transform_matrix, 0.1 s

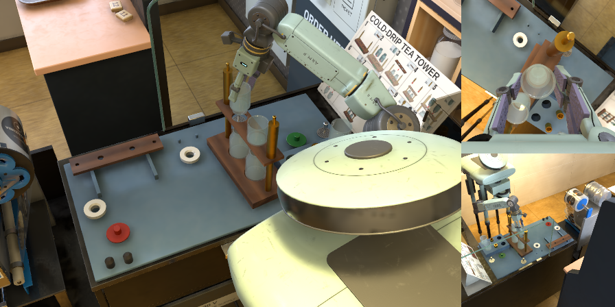R 694 -158 271, 23 12 -97, 46 -89 0, 53. Base. Camera -127 382 1111, 57 -35 -74, -53 -85 0
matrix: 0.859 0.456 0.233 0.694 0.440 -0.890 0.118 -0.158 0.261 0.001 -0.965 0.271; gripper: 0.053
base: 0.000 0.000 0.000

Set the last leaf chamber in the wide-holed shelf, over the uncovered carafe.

matrix: 0.859 0.456 0.233 0.694 0.440 -0.890 0.118 -0.158 0.261 0.001 -0.965 0.268; gripper: 0.045
